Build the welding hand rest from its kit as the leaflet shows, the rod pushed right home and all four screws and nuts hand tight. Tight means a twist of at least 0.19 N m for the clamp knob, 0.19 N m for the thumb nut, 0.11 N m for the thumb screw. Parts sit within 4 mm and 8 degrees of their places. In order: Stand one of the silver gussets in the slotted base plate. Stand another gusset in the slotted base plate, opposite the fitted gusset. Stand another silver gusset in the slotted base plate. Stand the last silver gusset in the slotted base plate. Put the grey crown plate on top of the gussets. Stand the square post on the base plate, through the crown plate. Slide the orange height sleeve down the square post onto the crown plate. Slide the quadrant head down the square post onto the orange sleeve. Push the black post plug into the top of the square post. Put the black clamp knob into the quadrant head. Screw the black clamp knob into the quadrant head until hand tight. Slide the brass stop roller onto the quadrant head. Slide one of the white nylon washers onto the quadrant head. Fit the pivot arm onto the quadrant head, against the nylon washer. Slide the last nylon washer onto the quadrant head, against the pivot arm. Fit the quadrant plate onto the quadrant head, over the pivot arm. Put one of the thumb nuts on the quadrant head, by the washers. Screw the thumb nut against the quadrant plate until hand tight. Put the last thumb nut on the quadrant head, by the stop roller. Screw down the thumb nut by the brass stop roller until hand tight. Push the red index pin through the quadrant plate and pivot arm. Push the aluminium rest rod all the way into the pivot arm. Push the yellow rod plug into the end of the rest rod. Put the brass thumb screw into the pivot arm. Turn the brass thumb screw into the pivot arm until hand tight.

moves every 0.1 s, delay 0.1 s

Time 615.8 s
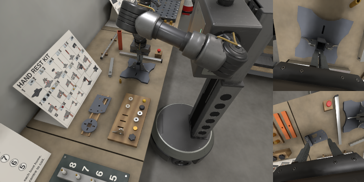C550 R511648518500600500473499404060e536565572 L504682460500600500405500532005e493581408

L500504500
hold
hold
L500504500500500500514
hold
L500503500
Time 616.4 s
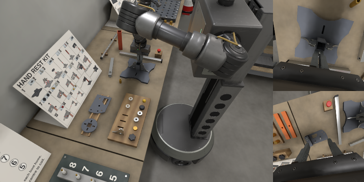C550 R511648518500600500473499404060e536565572 L504682460500600500405500532005e493582409

L500502500
hold
hold
hold
hold
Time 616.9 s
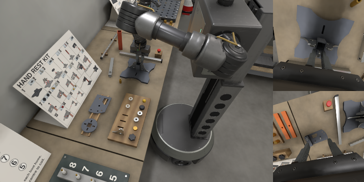C550 R511648518500600500473499404060e536565572 L504683460500600500405500532019e493582409

hold
hold
hold
L500488500
L500477500
L499469500e505474495
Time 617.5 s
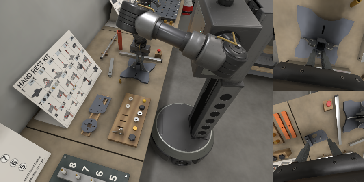C550 R511648518500600500473499404060e536565572 L504682460500600500405500532019e493581408

L500470498
L499473489500495500500
L499477480500489500500
L498481474500486500500
L497483472500485499500
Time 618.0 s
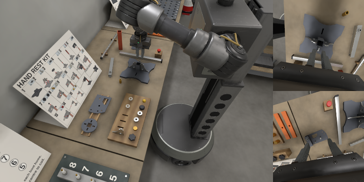C550 R511648518500600499473499404060e536565572 L503668457500600500403500526019e494570403

L495489467500484500500
L493496462500484500500
L492501458500483500500
L492502456500482499500
L492501456499482499500
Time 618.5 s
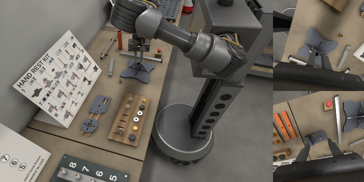C550 R511648518500600499473499404060e536565572 L501663441499600500400500499019e491568386

L491500457499483500500e498498459
L491500458499483500500
L491500459500483500500
L491500458500482500500
L491500458500482500500
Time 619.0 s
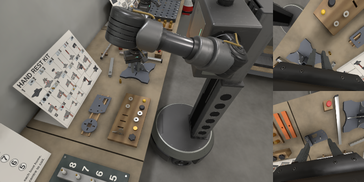C550 R511648518500600499473499404060e536565572 L497664420500600500405500470019e490568365

L491500458500482500500e508500458
L491501457500483500500
L491501457499483500500
L491501458499483500500
L490501458500482500500
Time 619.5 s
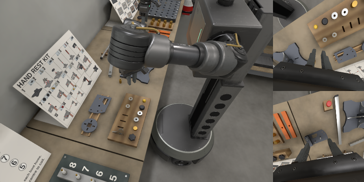C550 R511648518500600499473499404060e536565572 L492664399500600500418500443019e494569343

L490501458500482500500
L491500458500482500500e518502463
L491500458499483500500
L491501458500483500500
L491502458500483500500
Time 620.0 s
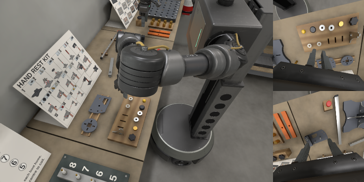C550 R511648518500600500473499404060e536565572 L488664379500600500438500421019e502571324

L491501458500482500500
L491501458499482500500
L490500458499483500500e522504474
L490501458500484500500
L493506463500489500500
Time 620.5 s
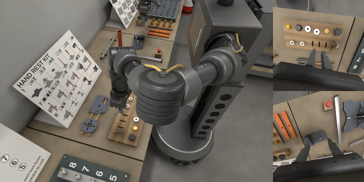C550 R511648518500600500473499404060e536565572 L483665358500600500464500407019e512575309

L496511470
L498515474
L498514478
L499510485
hold
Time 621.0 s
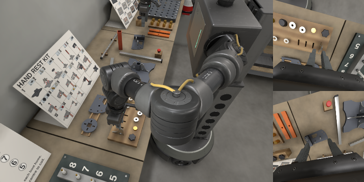C550 R511648518500600500473499404060e536565572 L481670343500600501473501404019e519580301

hold
hold
hold
hold
L500505500
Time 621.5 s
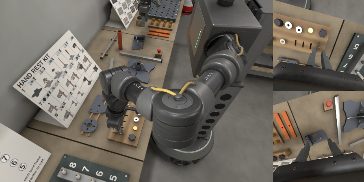C550 R511648518500600500473499404060e536565572 L481671341500600500473500404019e520581300

L501510501
L501513501
L500512501
L500511500e497502502
L500511500500500501500
